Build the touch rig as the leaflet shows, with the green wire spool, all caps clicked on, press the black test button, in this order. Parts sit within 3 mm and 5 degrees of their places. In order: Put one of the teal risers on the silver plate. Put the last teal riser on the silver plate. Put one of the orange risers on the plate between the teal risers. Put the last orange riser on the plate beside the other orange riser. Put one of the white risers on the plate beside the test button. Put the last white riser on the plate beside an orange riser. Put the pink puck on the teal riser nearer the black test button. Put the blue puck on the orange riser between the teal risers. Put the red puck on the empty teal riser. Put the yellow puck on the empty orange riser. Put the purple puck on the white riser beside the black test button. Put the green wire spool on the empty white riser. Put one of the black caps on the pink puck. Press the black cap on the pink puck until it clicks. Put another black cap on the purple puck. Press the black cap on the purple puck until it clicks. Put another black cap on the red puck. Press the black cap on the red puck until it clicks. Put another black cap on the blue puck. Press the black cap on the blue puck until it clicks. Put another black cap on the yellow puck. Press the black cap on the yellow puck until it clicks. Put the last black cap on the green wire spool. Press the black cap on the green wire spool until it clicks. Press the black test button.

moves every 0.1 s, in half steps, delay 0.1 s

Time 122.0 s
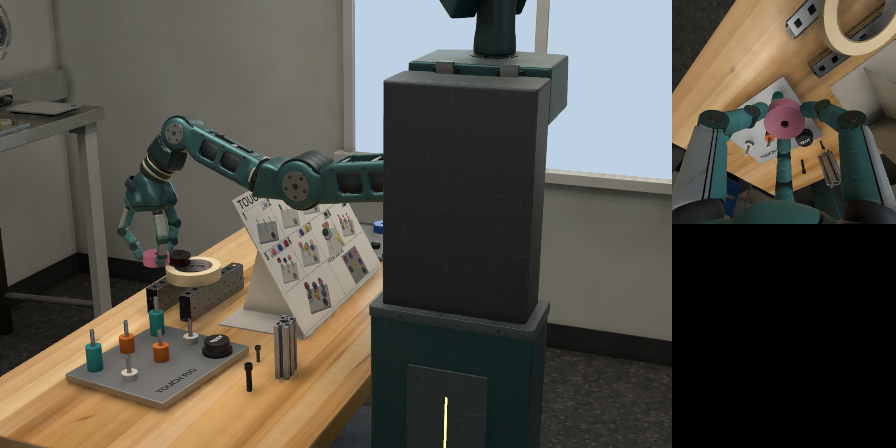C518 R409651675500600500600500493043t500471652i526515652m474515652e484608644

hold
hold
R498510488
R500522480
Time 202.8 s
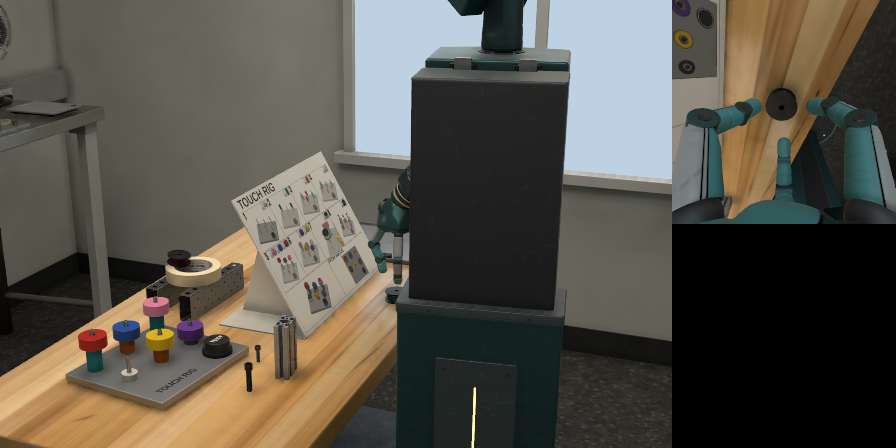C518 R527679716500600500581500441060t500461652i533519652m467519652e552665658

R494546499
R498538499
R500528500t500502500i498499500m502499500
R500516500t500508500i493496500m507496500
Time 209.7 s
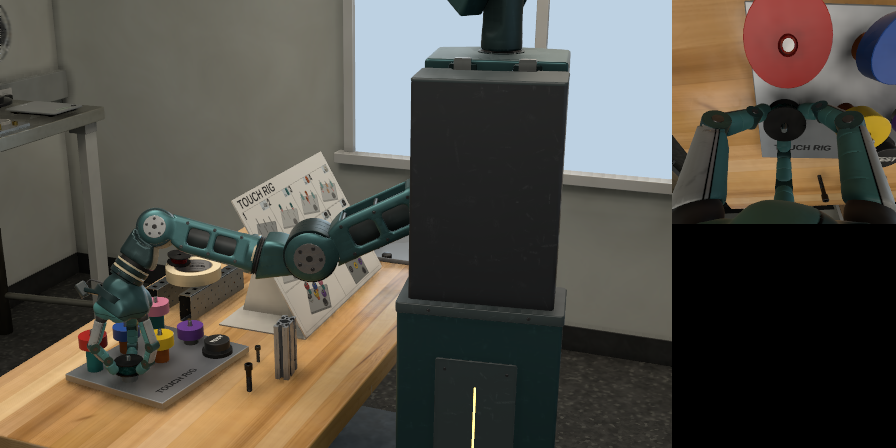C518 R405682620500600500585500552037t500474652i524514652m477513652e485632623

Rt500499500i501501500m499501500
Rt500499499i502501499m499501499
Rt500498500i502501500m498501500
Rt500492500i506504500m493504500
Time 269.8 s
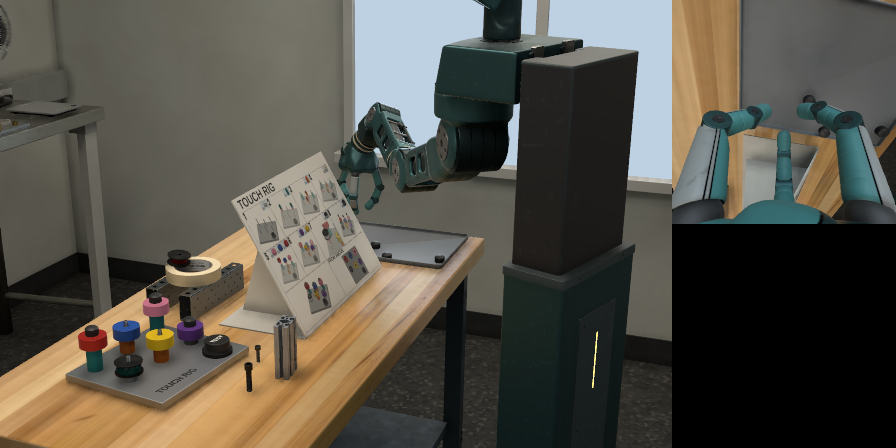C518 R510668800498600506573506432035t500474652i523513652m478513652e538625721

R535532486492496498500
R514518495
hold
R500500500
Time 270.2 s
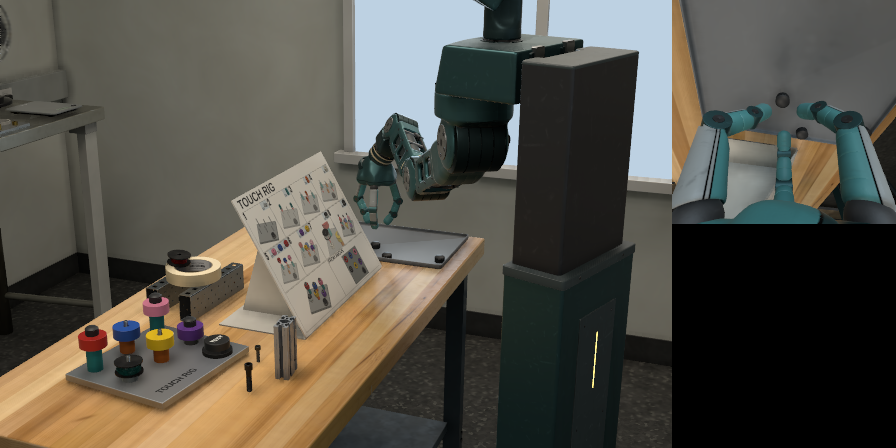C518 R519675796500600500575500434035t500474652i523513652m478513652e542628720

hold
R500504500
R498520502
R496540502
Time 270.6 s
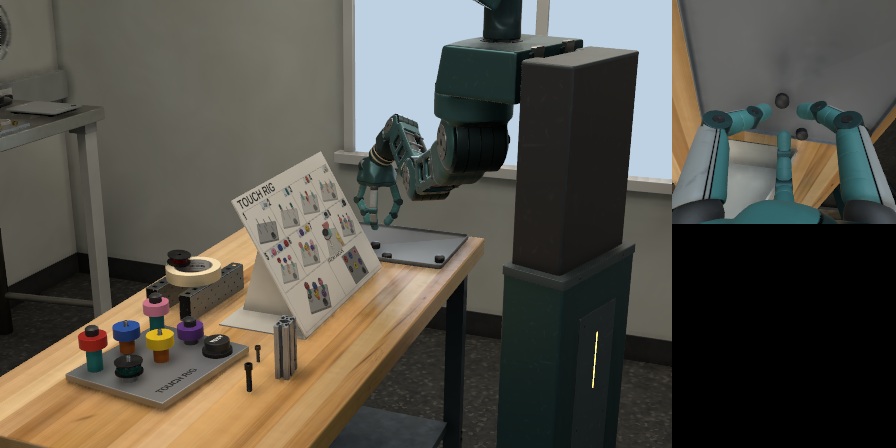C518 R520676796500600500575500434035t500474652i523513652m478513652e542628720

R496550500
R498548500
R498538498
R500528498t500502500i498499500m502499500
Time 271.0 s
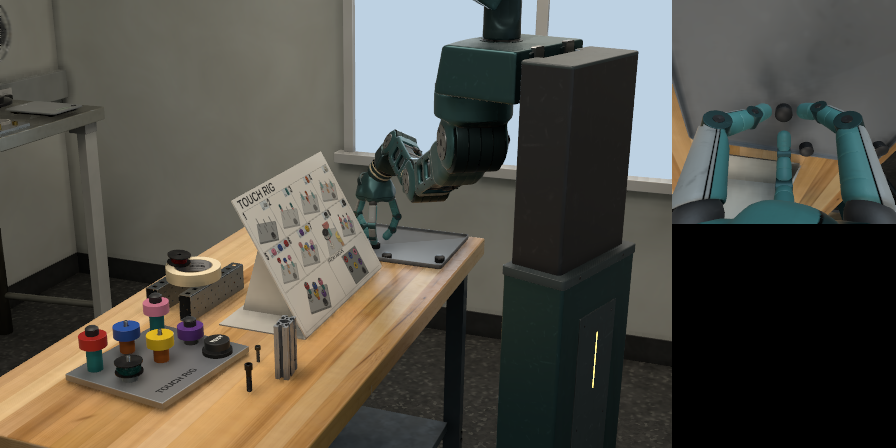C518 R519686796500600499575500434035t500474652i523513652m478513652e542629719

R500516500t500508500i493496500m507496500
Rt500511500i490494500m510494500
Rt500511500i490494500m510494500
R500500500t500501500i498499499m502499499
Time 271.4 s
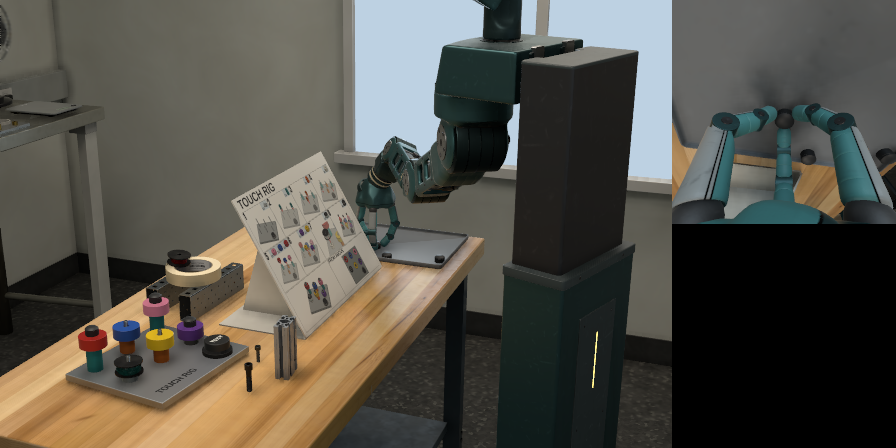C518 R519688796500600500575500434021t500482653i517510653m484509653e542629719

Rt500504497i494496495m507496495
Rt500508494i488493492m512493491
Rt500510495i487493493m513492493
Ri488493494m512493494
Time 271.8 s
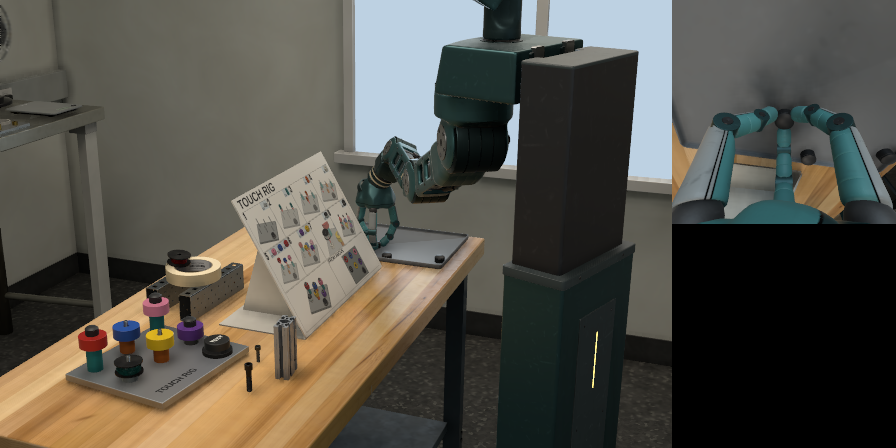C518 R519689796500600500575500434019t500483652i516509652m485509651e542629719

Rt500509496
hold
hold
R500476498
R498450496502500500500
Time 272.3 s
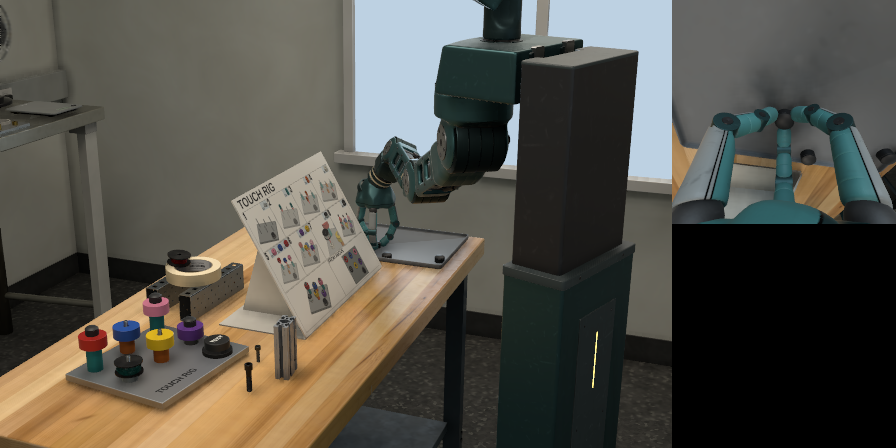C518 R519688796500600500575500434019t500483652i516509652m485509652e542629719

R496424490504500500500
R495408484506500502500
R491398474508498502500
R488398463510498502500
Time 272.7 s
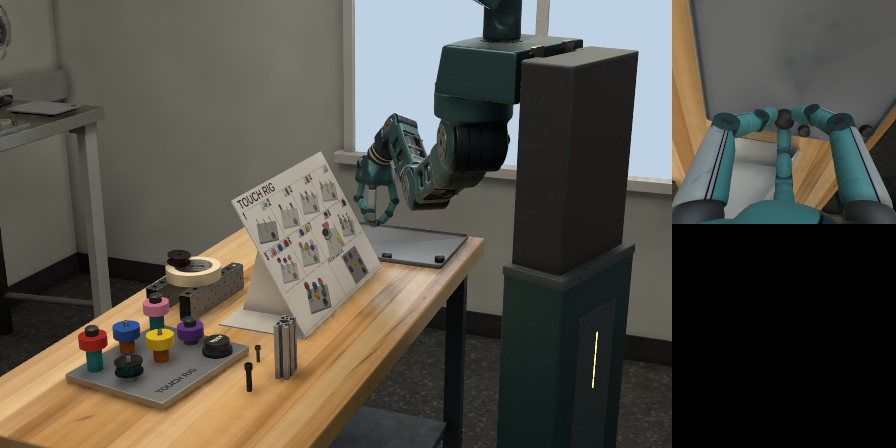C518 R518671793499600504575504434019t500483652i516509652m485509652e542633717

R482400455514498503500
R476404449516496505500
R469408446516494505500
R465412442516494507500
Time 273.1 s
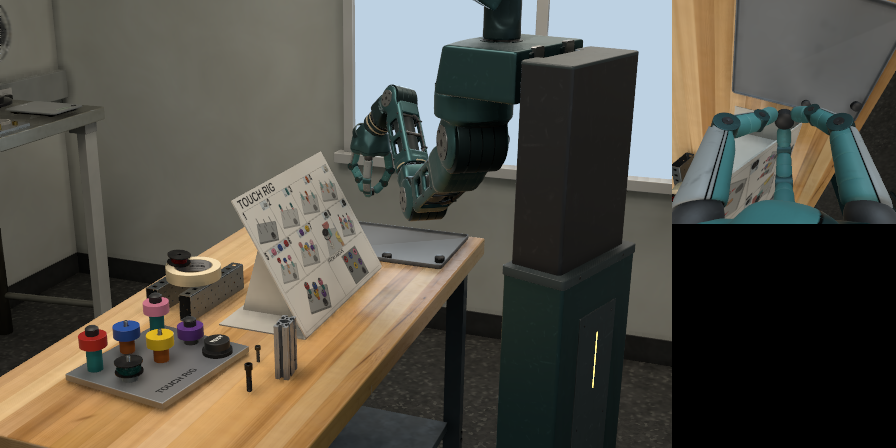C518 R514649784496599516577514437019t500483652i516509652m485509652e540637714

R457416440516492507500
R451422438516492507500
R445428435514490509500
R439436433514488509500
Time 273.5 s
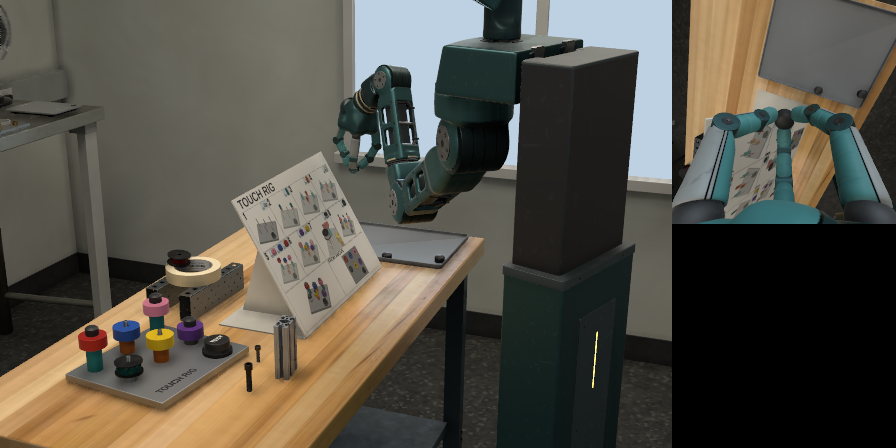C518 R504632771489595528579525444019t500483652i516509652m485509652e535638713

R431442431512486509500
R427450430510486508500
R425458430508484508500
R423466430506484508500
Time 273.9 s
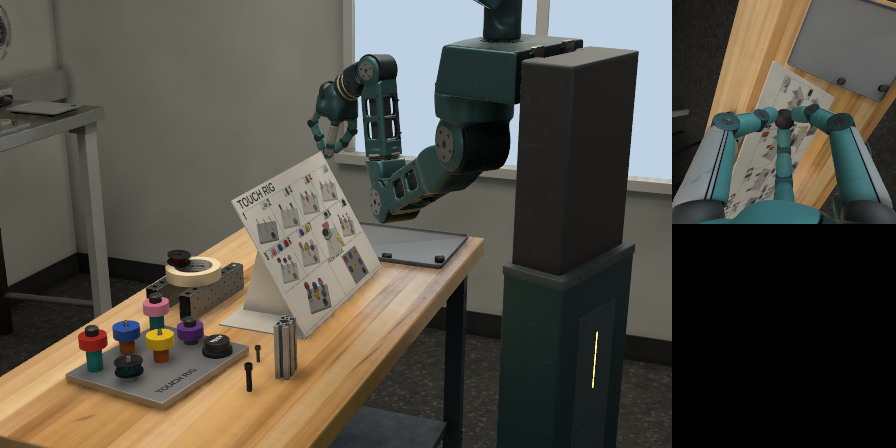C518 R489620756480591535582535455019t500483652i516509652m485509652e525636710

R421476430504484506500
R419482430502482506500
R417490428500482504500
R417498428496482502500
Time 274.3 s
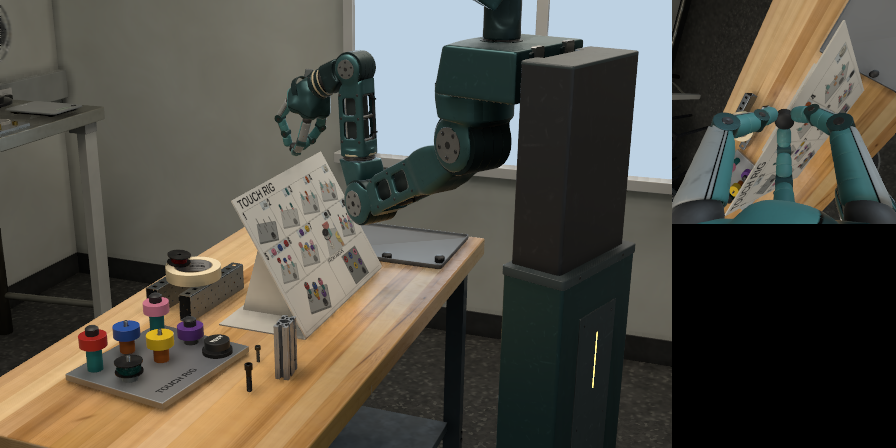C518 R472615741471589535585540467019t500483652i516509652m485509652e513635705

R419504428494482502500
R421508426494480500500
R422516424494480498500
R424520424492482496500
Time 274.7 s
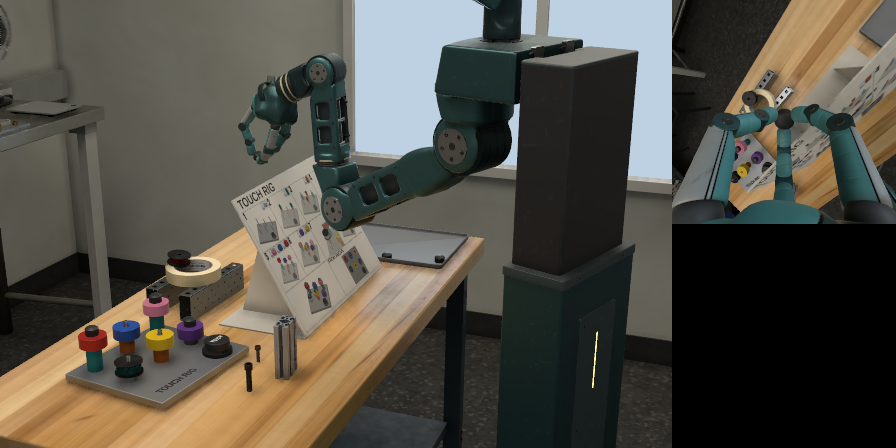C518 R454616725467591527589539478019t500483652i516509652m485509652e501635696

R426524424492482494500
R428526422492482494500i489492494m511493494
R432530421492482492500
R434532421492482490500i489492494m511493494
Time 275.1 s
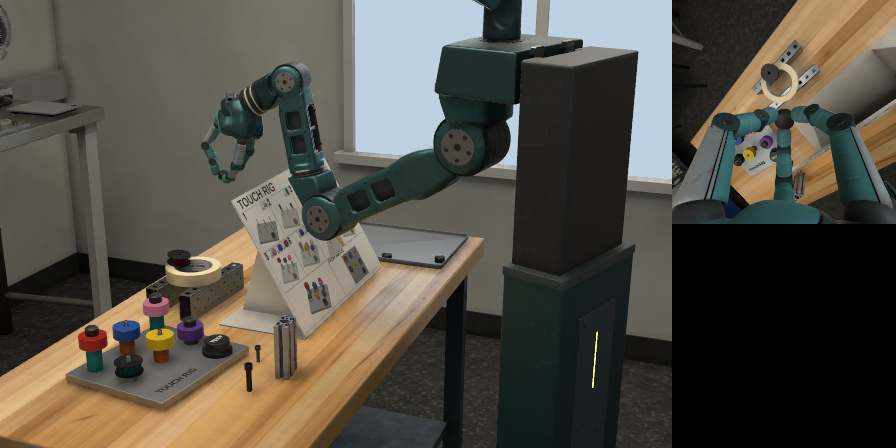C518 R438622707469594517594533488019t500483652i516509652m485509652e493635684

R436536421492482490500i489492494m511493494
R438538421494482490500i489492494m511493494
R440542419495482488500i489492494m511492494
R440544419495482488500i489492494m511492494
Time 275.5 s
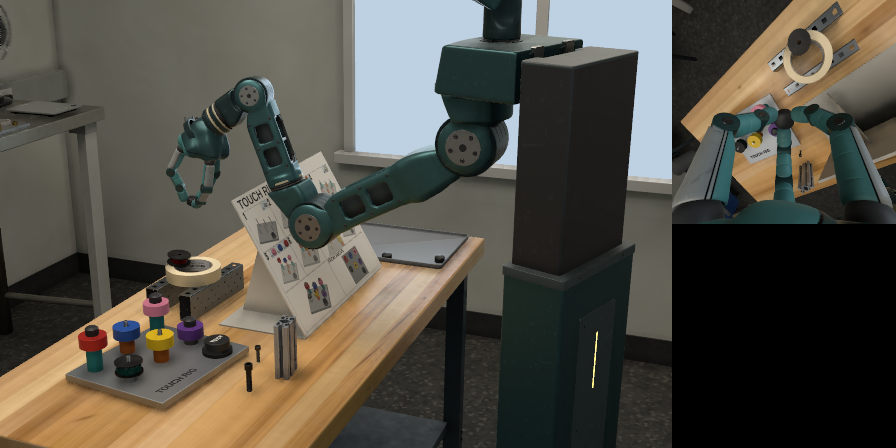C518 R424630690476597509597524499019t500483652i516509652m485509652e486636673

R442546419495482488500i489492494m511492494
R446550419497482488500i489492494m511492494
R448554419497484488500i489492494m511492494
R448556421497484486500i489492494m510492494
